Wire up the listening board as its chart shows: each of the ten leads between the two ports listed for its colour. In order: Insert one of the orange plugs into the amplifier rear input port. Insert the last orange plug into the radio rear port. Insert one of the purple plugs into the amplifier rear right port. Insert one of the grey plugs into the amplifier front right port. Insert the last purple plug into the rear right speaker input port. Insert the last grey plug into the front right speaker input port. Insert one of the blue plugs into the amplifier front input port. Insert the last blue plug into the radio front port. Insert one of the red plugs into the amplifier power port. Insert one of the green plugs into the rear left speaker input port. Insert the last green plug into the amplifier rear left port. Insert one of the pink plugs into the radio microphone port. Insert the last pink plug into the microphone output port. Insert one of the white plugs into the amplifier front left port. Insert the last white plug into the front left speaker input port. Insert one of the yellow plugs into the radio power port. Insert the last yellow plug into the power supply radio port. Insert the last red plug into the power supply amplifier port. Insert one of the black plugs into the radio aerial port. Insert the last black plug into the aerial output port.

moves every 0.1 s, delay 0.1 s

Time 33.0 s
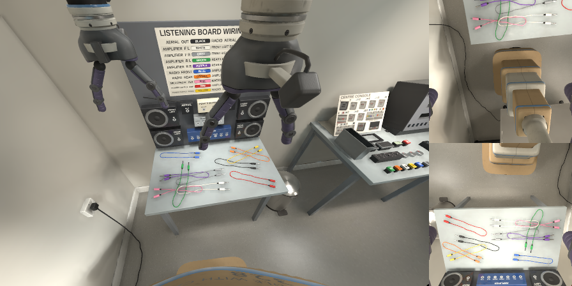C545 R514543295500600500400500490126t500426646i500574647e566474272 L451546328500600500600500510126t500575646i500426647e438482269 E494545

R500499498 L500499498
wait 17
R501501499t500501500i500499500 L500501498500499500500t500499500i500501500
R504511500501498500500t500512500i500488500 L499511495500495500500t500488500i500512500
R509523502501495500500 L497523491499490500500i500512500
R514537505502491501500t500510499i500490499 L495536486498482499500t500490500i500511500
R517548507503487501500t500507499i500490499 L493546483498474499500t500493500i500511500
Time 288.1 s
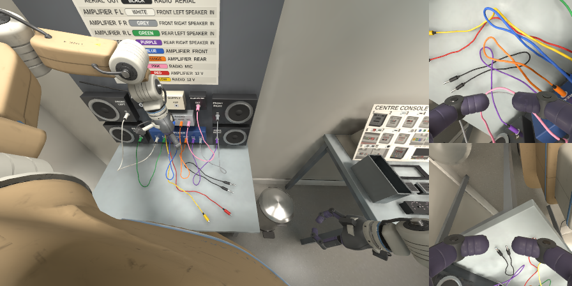C550 R582635274467590529434500425020t500481630i500518631e634551212 L463611337511599497444508582020t500519630i500482630e407522327 E526550

L532524458503536500500e547507515
L528527459503535499500
L525531459502536498500
L522535460502535498500
L517539462501533497500
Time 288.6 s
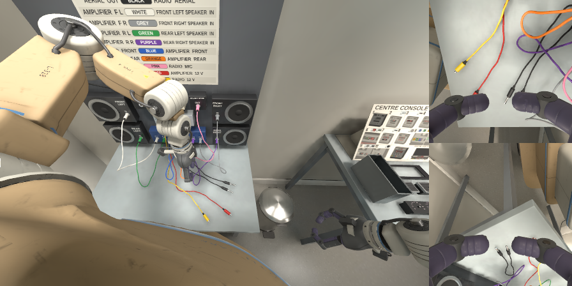C550 R581635274467590529434500425020t500481630i500518631e634551212 L480626315508600497509503600020t500519630i500482630e432528334 E526550

L514542464500530497500
L510545468500528497500e528538495
L507547471500526498500e523540492
L504545479500521498500
L502543484500517499500e502543489
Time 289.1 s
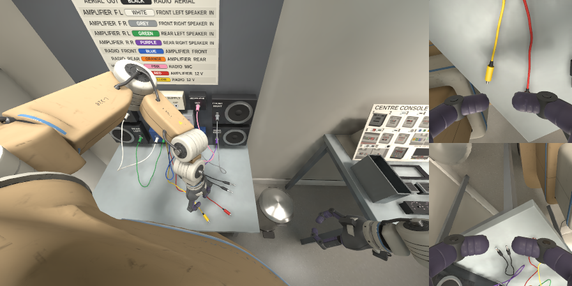C550 R581635274467590529434500425020t500481630i500518631e634551212 L488650296508599492562501579020t500519630i500482630e450549333 E526550

L499533491500510499500
L497523495500505499500
L498510498
hold
L499499500
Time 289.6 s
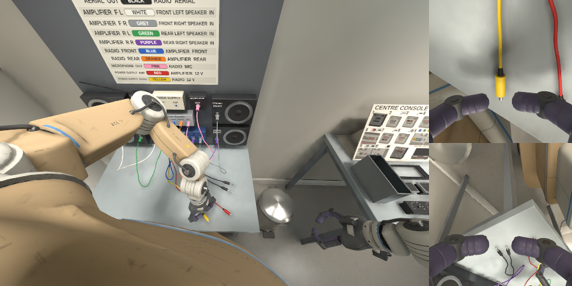C550 R581635274467590529434500425020t500481630i500518631e634551212 L489666291508599490575501566020t500519630i500482630e451564328 E526550

hold
hold
hold
L498499500
hold
L499499500
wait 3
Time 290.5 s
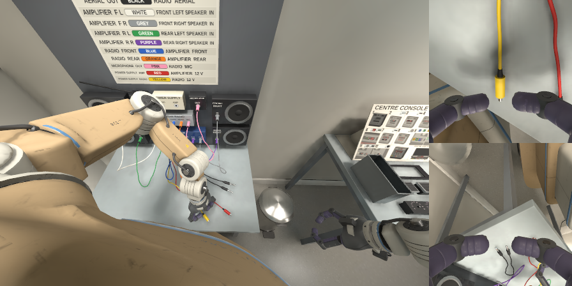C550 R581635274467590529434500425020t500481630i500518631e634551212 L488666291508599490575501566020t500519630i500482630e451564329 E526550

L501512497501502500500
L503525495501503500500e500524489
L501525496e497524489
L499519498t500499500
L499512499t500497499i500504498
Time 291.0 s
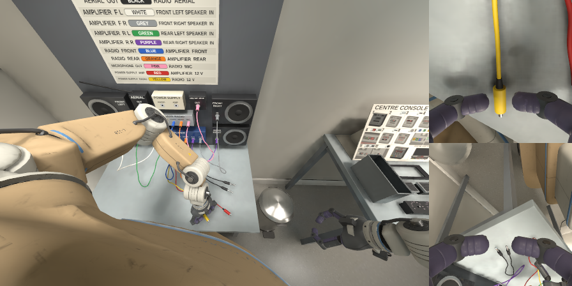C550 R581635274467590529434500425020t500481630i500518631e634551212 L489676290507599490577501564020t500519630i500482630e451571325 E526550

L499507499t500499500i500501500
L498503499t500498499i500503499
L498502499t500497500i500505499
Lt500493497i500511495
Lt500488495i500517491
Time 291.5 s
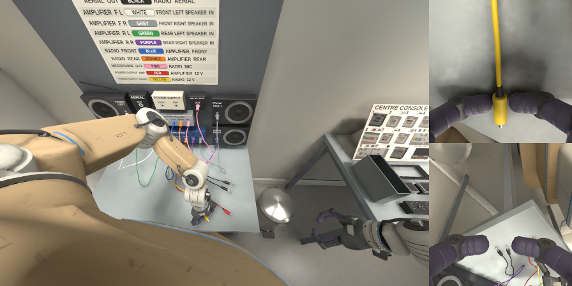C550 R581635274467590529434500425020t500481630i500518631e634551212 L490678290508599491577500564012t500515628i500486628e451573324 E526550

Lt500487494i500519489
Lt500487494
L498497499t500487494i500519489
L498493499t500487494
L499484500t500488494i500519489
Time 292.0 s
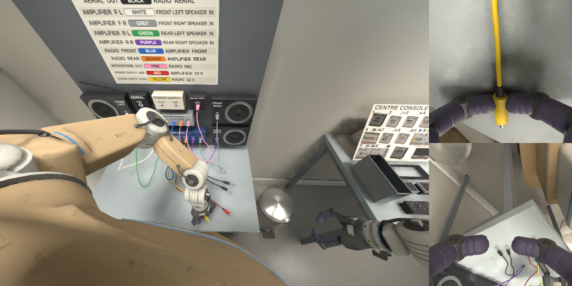C550 R581635274467590529434500425020t500481630i500518631e634551212 L489678290508599491577500564006t500511628i500489628e451573324 E526550

L499474500t500492496i500514493
L499476499t500494497i500510495
L499488499t500492496i500512494
L499496500t500493496
Lt500494497i500509496
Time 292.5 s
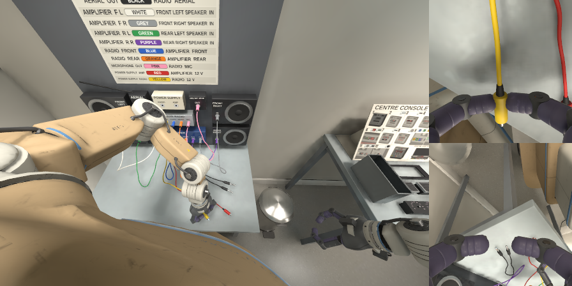C550 R581635274467590529434500425020t500481630i500518631e634551212 L489669290508599491577500564007t500512629i500489629e450568327 E526550

hold
Li500509495
Lt500494496
hold
hold
L499487502500494500500
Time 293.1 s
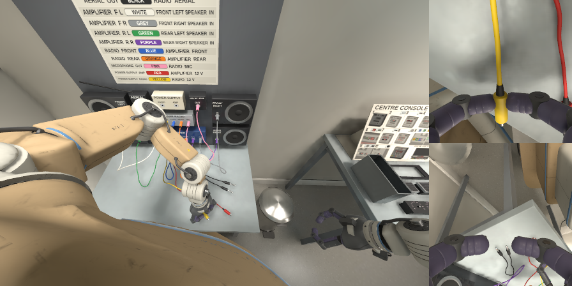C550 R581635274467590529434500425020t500481630i500518631e634551212 L489669290508599491577500564007t500512629i500489629e450568327 E526550

L498472505501486501500
L498457508502477502500t500493495i500510494
L497447512502470503500t500491495i500513493e503465512
L496444518501466504500t500490494i500515491e503458511
L495445522501464505500t500489492i500517489e501454510
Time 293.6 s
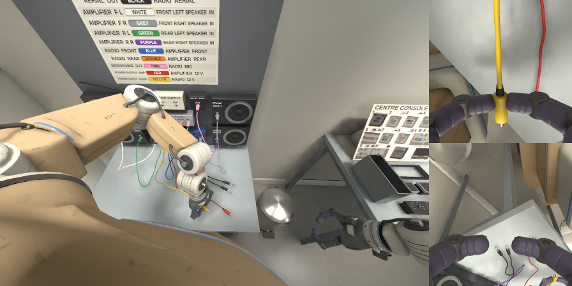C550 R581635274467590529434500425020t500481630i500518631e634551212 L489652294508600496552499586007t500512629i500489629e450558331 E526550

L494449526501464505500t500487491i500519487e498447508
L492451530500462505500t500486491i500521486e490448506
L490456531499463504500e482452501
L488458534499463503500t500485491i500522486e474456499
L484459536499462502500e466464497
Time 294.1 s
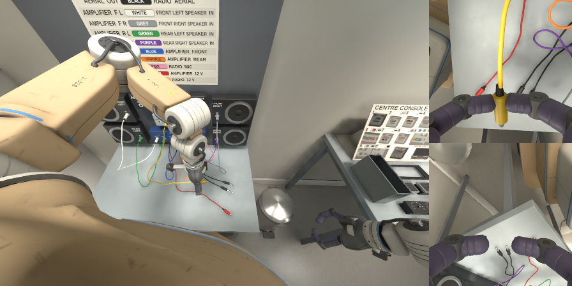C550 R581635274467590529434500425020t500481630i500518631e634551212 L485625309502600500485500599006t500511628i500489629e445531335 E526550

L481463536498463501500e464471494
L478467537498463500500e462475492
L474469538498463499500e461482490
L469471537498465498500e459489488
L463473538499467497500e460490485
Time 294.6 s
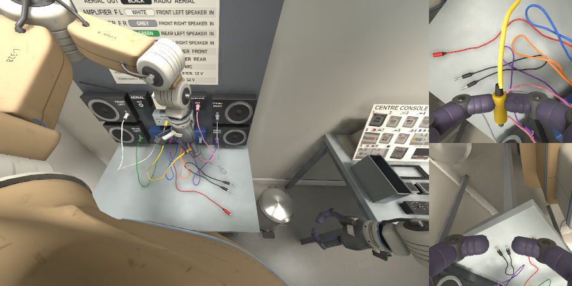C550 R581635273467590529434500425020t500481630i500518631e634551212 L475606329502600498424503565006t500511629i500488629e424516331 E526550

L459477537499471494500e456493481
L456480537500475492500e454504480
L456486539502477491500e458513481
L461494540504481492500e471514486
L470503542505487495500
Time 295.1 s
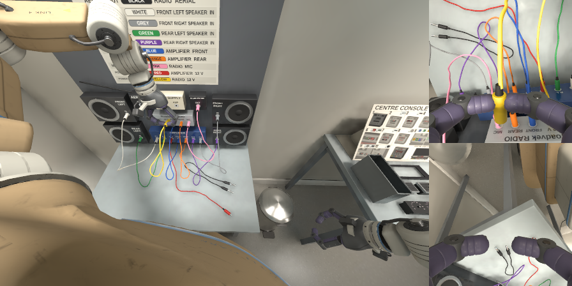C550 R582635273467590529434500425020t500481630i500518631e635551212 L454594351517599501403516516006t500511629i500488629e399516320 E526550

L481509540504492499500
L490510532503496501500
L496508521503499501500
L499504509
Lt500487491i500521486
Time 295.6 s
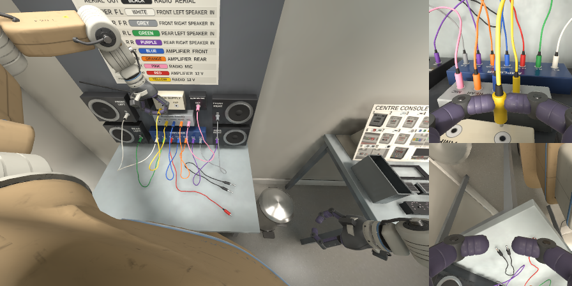C550 R582635273467590529434500425020t500481630i500518631e634551212 L444598370521597508402521502006t500511629i500488629e398520321 E526550

L500499499t500491494i500516491
Lt500494497i500511495
hold
L501498502
L501498506500501500500i500511494
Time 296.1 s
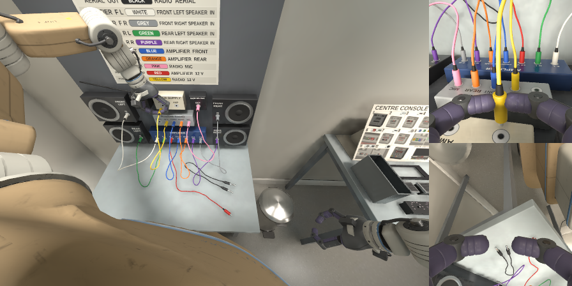C550 R582635273467590529434500425020t500481630i500518631e635551212 L444599371521597509402520503007t500512630i500488630e398520321 E526550

L501498508
L501498508
L500498508
L500498507
L501498508t500491494i500514492
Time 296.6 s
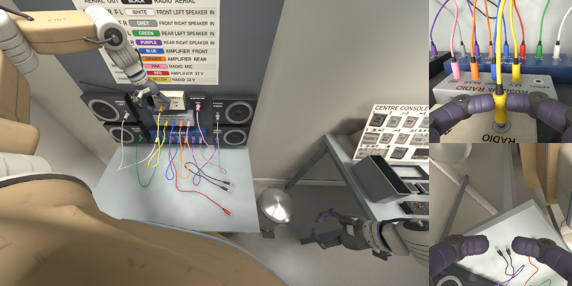C550 R582635273467590529434500425020t500481630i500518631e635551212 L444599375521598509402520504007t500512630i500488630e402519323 E526550

L501498510t500490493i500516490
L501498510t500488492i500518489
Lt500487491i500520486
Lt500486490i500522484
Lt500485489i500523483
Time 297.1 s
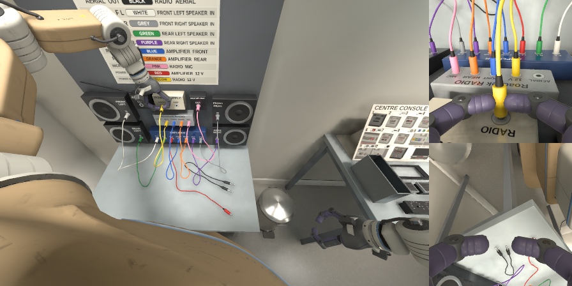C550 R582635274467590529434500425020t500481630i500518631e635551213 L444599379520598508402520504006t500511629i500488630e405519326 E526550

Lt500485490
hold
L500497502
L500497501
L500497503
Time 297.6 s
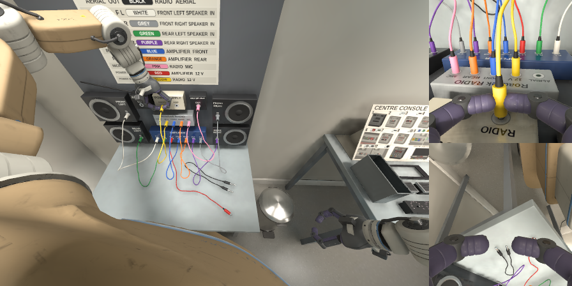C550 R582635274467590529434500425020t500481630i500518631e635551213 L444599379520598509402520504006t500511629i500488630e405519326 E526550

L500497505
L501496507
L501496509
L500497510
L500497508
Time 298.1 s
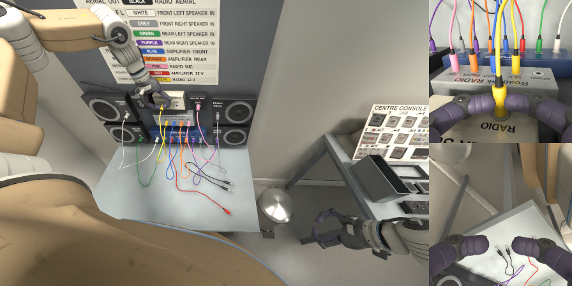C550 R582635274467590529434500425020t500481630i500518631e635551213 L444599380520598508402520504006t500511629i500488630e406519326 E526550

L501497508501500500500
hold
hold
L500498503t500489493i500517489
L500498500t500497498i500506497
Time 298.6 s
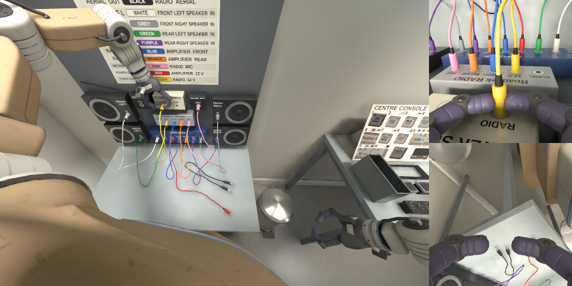C550 R582635274467590529434500425020t500481630i500518631e635551214 L444598381520598508402520504006t500511629i500488630e408519327 E526550

L500498499t500501500i500499500
L500497498t500503500i500497500
L499493490t500504500i500496500
L499487479500502500500t500501500i500499500
L507486467498508504500t500504500i500496500
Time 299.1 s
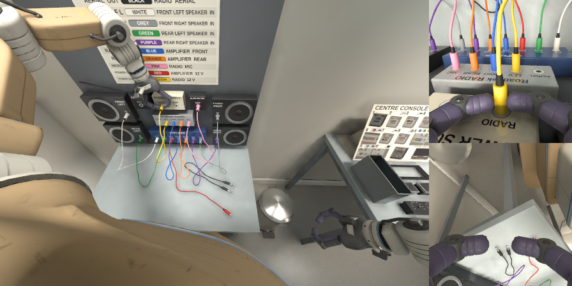C550 R582635274467590529434500425020t500481630i500518631e634551212 L444597378520598509402520504012t500514629i500486630e404519324 E526550

L518490460497514508500t500504500
L529493455498520509500i500497501
L534495452498525509500t500502501e520484505
L537499453499529508500
L540504455501532506500
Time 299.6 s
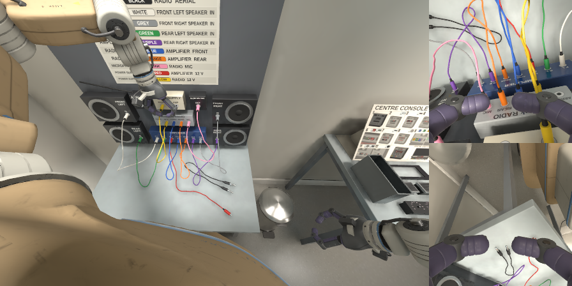C550 R582635273467590529434500425020t500481630i500518631e635551212 L454593357509600503406508532020t500519630i500482631e406513323 E526550

L542511458501534504500
L542515462501535502500
L542521463501535501500
L540525464501534500500e544505510
L537529465500533499500
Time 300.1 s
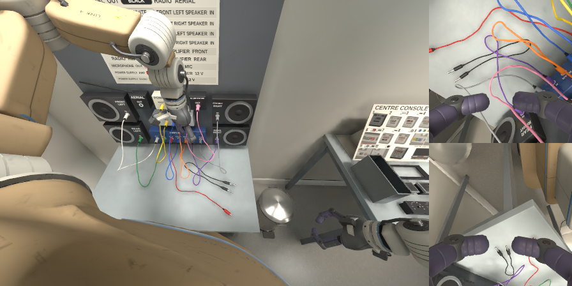C550 R581635274467590529434500425020t500481630i500518631e634551212 L479602334503600503448499585021t500519630i500482631e430512330 E526550

L533532466500530499500
L530536466500529498500
L527539467500529497500
L524542468499528496500
L522543469499526496500
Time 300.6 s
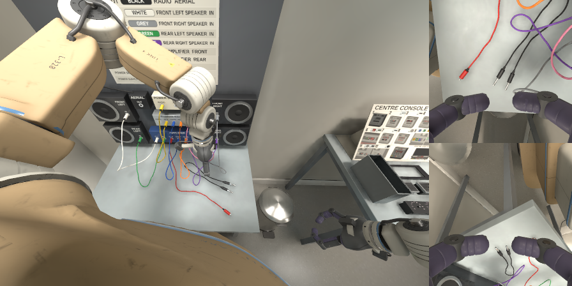C550 R581635273467590529434500425020t500481630i500518631e634551212 L494619318505600501497499600021t500519630i500482631e448521333 E526550

L520544472500524496500e530535496
Re500500501 L518547473500524496500e529536493
L517549476499523497500
L515549480499520497500
L511548484500517497500
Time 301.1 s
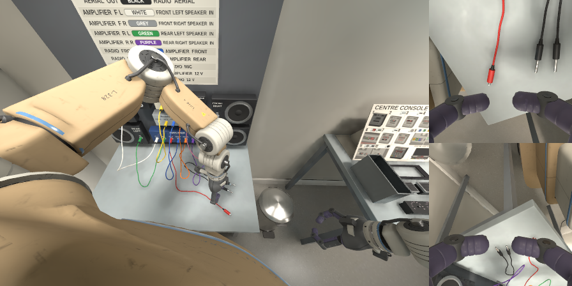C550 R581635274467590529434500425020t500481630i500518631e634551212 L506645303509599495543501590021t500519630i500482631e464541330 E526550

L508544488501513498500e508542487
L504534492501508499500
L501523495500504499500
L499511498500502499500e497513497
hold
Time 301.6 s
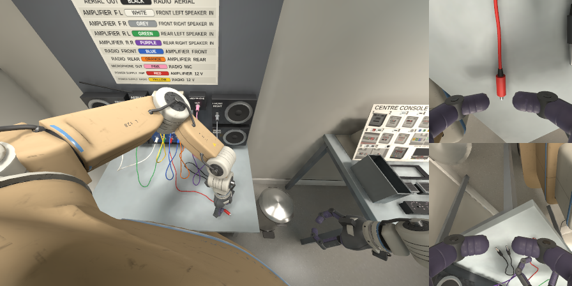C550 R581635274467590529434500425020t500481630i500518631e634551212 L511666296510599492561500579021t500519630i500482631e469559324 E526550

hold
L499499500
L500501500
L503512498500499500500
L505523496
